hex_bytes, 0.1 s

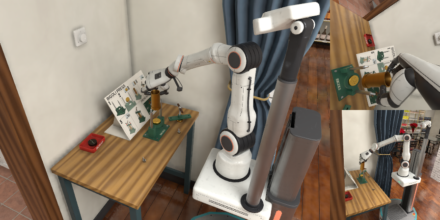R -55 768 1316, -3 87 50, -100 0 -5, 26, tips 24 35 155, 23 101 158, 9 64 89, -15 61 79, -31 60 72. Base. Camera 1889, 0 55 83, 100 0 0

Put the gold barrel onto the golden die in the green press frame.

8597F38C8800800800E9F800800800800800800800800800800800800800800800800800800
